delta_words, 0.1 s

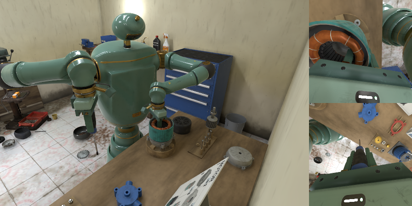R -213 365 517, 0 100 0, 10 0 -100, 29. L 21 565 795, 0 100 0, -45 0 89, 33. Base. Camera 676, 1 47 88, 100 -1 0

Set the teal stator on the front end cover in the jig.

R up 1 away 1 tipaway 0 close 10 L up 5 tipnear 2 tipright 1 close 33
